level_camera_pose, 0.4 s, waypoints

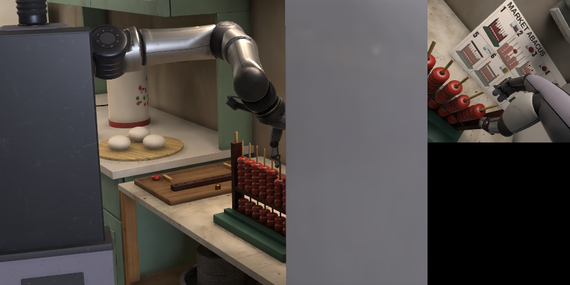R 147 424 1457, 0 100 -1, 88 0 47, 39, tips 13 13 105, 20 65 105, 5 65 105, -9 34 54. Base. Camera 628, -1 25 97, 100 3 0
R537606614500600499588500547039t500500500i500500500m500500500r500500500 B500500500

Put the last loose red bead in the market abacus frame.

R537603614500600499588500547027t500506500i500493500m500495500r500500501
